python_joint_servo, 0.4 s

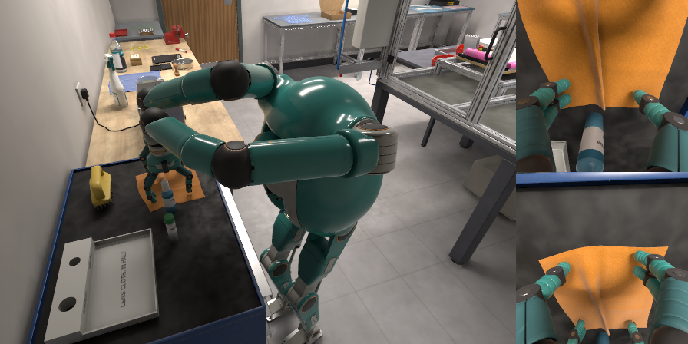R joints 139 -14 141 118 76 68 -54, 395 -273 25, 0 -1 -100, -98 20 0, 88, tips 0 -53 145, 12 52 147, -12 52 147. L joints 106 14 -77 73 -84 88 -111, 423 -129 24, 0 0 -100, -98 20 0, 87, tips 0 53 145, 12 -51 147, -12 -52 147. Torso joints 480. Base. Camera 564 608 619, -42 -69 -60, -85 52 -1
right.servo_j([2.425, -0.241, 2.459, 2.061, 1.325, 1.190, -0.944])
right.gripper.move(0.088)
right.move_thumb(0.000, -0.053, 0.145)
right.move_index(0.012, 0.052, 0.147)
right.move_middle(-0.012, 0.052, 0.147)
left.servo_j([1.856, 0.237, -1.340, 1.269, -1.457, 1.528, -1.934])
left.gripper.move(0.087)
left.move_thumb(0.000, 0.053, 0.145)
left.move_index(0.012, -0.051, 0.147)
left.move_middle(-0.012, -0.052, 0.147)
torso.move(0.480)
base.move(0.000, 0.000, 0.000)

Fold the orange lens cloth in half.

right.servo_j([2.413, -0.249, 2.470, 2.041, 1.328, 1.198, -0.920])
left.gripper.move(0.088)
